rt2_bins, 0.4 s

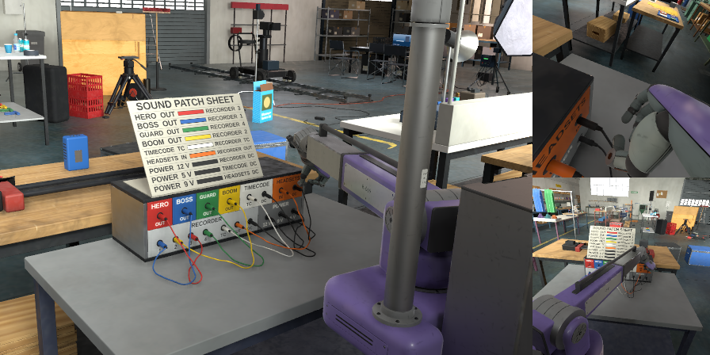R 843 -266 161, 34 13 -93, 8 -99 -11, 6, tips 17 30 104, 18 66 105, 6 36 86, -8 32 78, -18 32 70. Base. Camera -720 887 751, 81 -51 -28, -52 -85 4

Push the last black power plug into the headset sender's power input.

0 113 127 129 128 128 128 234 129 126 128 128 128 128 128 128 128 128 128 128 128 128 128 128 128 128
